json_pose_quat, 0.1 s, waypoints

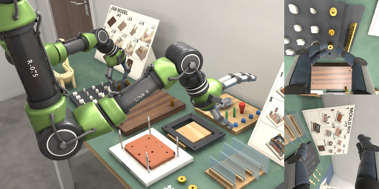R 586 -334 261, 86 -18 -48, 49 -1 87, 126, tips 0 -75 146, 12 74 147, -12 74 147. L 591 360 61, -1 0 -100, 99 -10 -1, 21, tips 0 20 145, 12 -19 147, -12 -19 147. Base. Camera -93 -938 809, 45 74 -49, 82 -57 -10
{"right": {"position": [0.586, -0.334, 0.261], "rotation": [0.409, 0.641, 0.574, 0.303], "gripper": 0.126, "thumb": [0.000, -0.075, 0.146], "index": [0.012, 0.074, 0.147], "middle": [-0.012, 0.074, 0.147]}, "left": {"position": [0.591, 0.360, 0.061], "rotation": [0.003, -0.742, -0.671, 0.000], "gripper": 0.021, "thumb": [0.000, 0.020, 0.145], "index": [0.012, -0.019, 0.147], "middle": [-0.012, -0.019, 0.147]}, "base": [0.000, 0.000, 0.000]}

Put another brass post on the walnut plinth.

{"right": {"position": [0.586, -0.335, 0.261], "rotation": [0.404, 0.642, 0.576, 0.304]}, "left": {"position": [0.592, 0.360, 0.045], "rotation": [0.000, -0.742, -0.670, 0.001], "thumb": [0.000, 0.019, 0.145], "middle": [-0.012, -0.019, 0.146]}}
